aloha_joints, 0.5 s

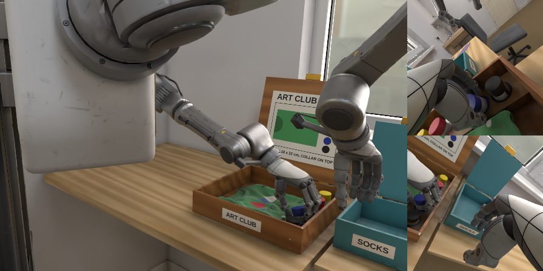R joints 104 41 -116 117 -138 48 -74, 542 -70 177, 0 0 -100, 95 30 0, 49, tips 13 18 134, 25 84 135, 7 83 135, -11 84 131. L joints 40 53 -75 110 35 -23 18, 564 105 53, 16 -18 -97, -43 87 -23, 36, tips 14 -22 134, 24 -74 135, 6 -74 134, -11 -72 132. Torso joints 796. Base. Camera -4 -558 471, 39 89 -25, 92 -40 2
[0.690, 0.927, -1.307, 1.926, 0.617, -0.395, 0.308, 0.35, 0.014, -0.022, 0.134, 0.024, -0.074, 0.135, 0.006, -0.074, 0.134, -0.011, -0.072, 0.132, 1.808, 0.724, -2.031, 2.038, -2.404, 0.841, -1.294, 0.47, 0.013, 0.018, 0.134, 0.025, 0.084, 0.135, 0.007, 0.083, 0.135, -0.011, 0.084, 0.131, 0.796, 0.000, 0.000, 0.000]

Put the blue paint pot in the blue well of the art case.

[0.710, 0.936, -1.305, 1.947, 0.630, -0.411, 0.317, 0.39, 0.014, -0.022, 0.134, 0.024, -0.074, 0.135, 0.006, -0.083, 0.136, -0.011, -0.072, 0.132, 1.807, 0.724, -2.031, 2.037, -2.404, 0.840, -1.295, 0.47, 0.013, 0.018, 0.134, 0.025, 0.084, 0.135, 0.007, 0.083, 0.135, -0.011, 0.084, 0.131, 0.796, 0.000, 0.000, 0.000]
